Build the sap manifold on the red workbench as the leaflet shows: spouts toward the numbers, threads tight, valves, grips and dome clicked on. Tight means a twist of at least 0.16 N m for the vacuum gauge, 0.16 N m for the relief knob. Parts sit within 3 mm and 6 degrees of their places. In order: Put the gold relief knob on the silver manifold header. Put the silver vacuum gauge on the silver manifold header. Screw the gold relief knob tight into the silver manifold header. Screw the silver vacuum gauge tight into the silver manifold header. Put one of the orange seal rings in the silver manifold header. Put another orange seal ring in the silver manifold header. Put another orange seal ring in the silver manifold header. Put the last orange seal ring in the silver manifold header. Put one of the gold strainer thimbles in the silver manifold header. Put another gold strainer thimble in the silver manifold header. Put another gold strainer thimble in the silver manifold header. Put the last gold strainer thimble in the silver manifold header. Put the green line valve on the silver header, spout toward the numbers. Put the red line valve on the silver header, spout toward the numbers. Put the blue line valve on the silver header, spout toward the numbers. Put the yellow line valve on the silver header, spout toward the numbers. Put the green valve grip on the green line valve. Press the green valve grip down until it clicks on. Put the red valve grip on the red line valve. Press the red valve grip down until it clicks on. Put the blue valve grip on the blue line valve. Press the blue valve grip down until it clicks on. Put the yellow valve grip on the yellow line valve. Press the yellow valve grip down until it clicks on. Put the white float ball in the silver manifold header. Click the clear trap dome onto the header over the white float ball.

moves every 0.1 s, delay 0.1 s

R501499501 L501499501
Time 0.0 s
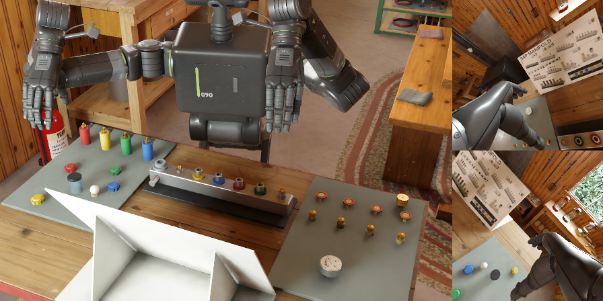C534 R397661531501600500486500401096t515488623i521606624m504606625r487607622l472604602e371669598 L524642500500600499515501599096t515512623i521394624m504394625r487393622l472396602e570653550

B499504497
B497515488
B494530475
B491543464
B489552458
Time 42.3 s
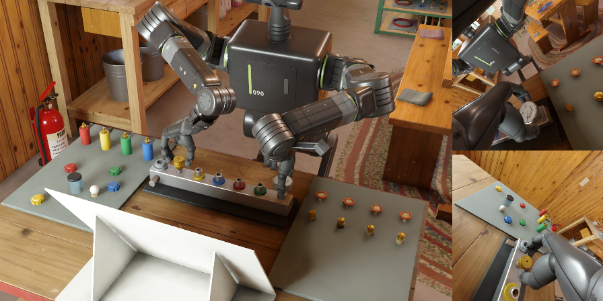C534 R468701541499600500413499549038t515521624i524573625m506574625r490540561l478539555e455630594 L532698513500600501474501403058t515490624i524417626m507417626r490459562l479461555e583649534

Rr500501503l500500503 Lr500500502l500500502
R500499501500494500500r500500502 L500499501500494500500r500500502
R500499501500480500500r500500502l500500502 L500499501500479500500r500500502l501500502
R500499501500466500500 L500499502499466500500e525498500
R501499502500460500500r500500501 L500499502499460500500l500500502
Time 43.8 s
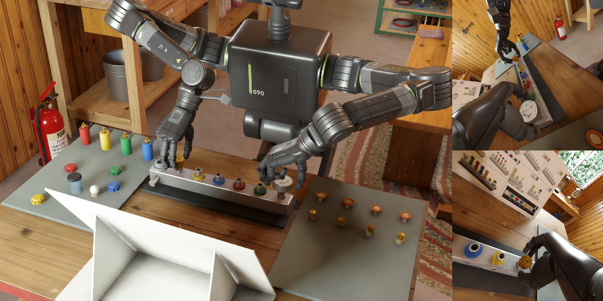C534 R467702541499600500454500411038t515520624i524573626m506574625r490541566l478539560e425632620 L532698513500600500598500478058t515490624i524417626m507416626r490459566l479461560e623647543

R499500501500460499500e476520522 L500499502499459500500
R499499501500460499500 L500498501499459500500e507476516
R499499501500460500500 L499498501500460500500
R499500501500461500500 L500499501500460501500
R500499500500460499500 L500499501500460500500e488476509
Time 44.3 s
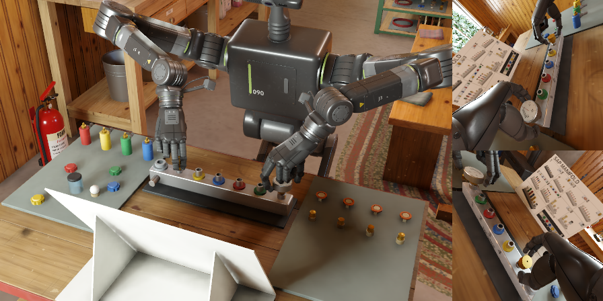C534 R467702541500600501514501401038t515520624i524573626m506574625r490541566l478539560e417640627 L533698513500600500592500540058t515490624i524417626m507416626r490459566l479461560e627637550

R500499501500460499500 L500499502500459500500e488492498
R500499501499459500500 L500499501500459500500e486505489
R500499501499459500500 L500498500499458500500e480505486
R500500501500458500500 L500499500500457500500e472501486
R500498501500458500500 L499498500500458500500
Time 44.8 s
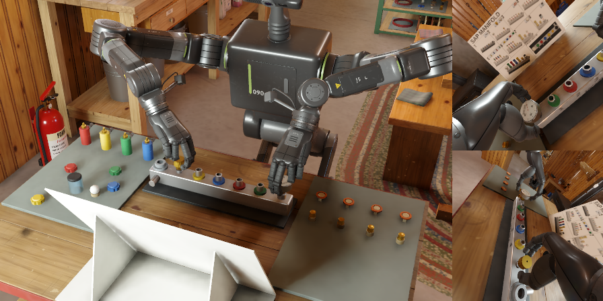C534 R467702540500600501579500438038t515520624i524573626m506574625r490541566l478539560e413654622 L533698514500600499538501592058t515490624i524417626m507416626r490459566l479461560e617632548

R501499501500458500500 L500499501500458500500
R501500501500459500500 L500499502500458500500e458485498
R501500501500459500500 L500499501500458500500
R501499501500458500500e523505465 L501499501500458499500
R501499500500458500500 L501499501500459499500
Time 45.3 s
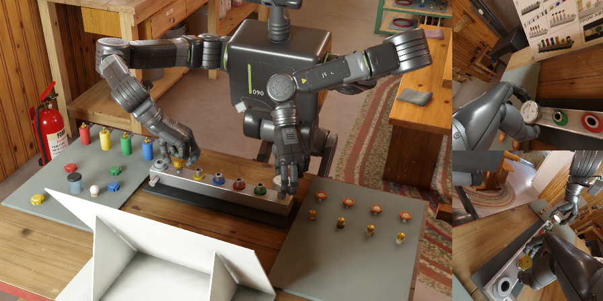C534 R467702540500600501600500498038t515520624i524573626m506574625r490541566l478539560e419660610 L532698514500600499474501597058t515490624i524417626m507416626r490459566l479461560e602627546

R501499500500458501500e529499467 L501499501500458500500e461497500
R501499501500459501500 L501499501500459500500
R501498501500459501500 L501499501500459500500e465499502
R501499501500459501500e530494475 L500499501500459500500
R501500501500459501500e534474479 L500499501500459500500
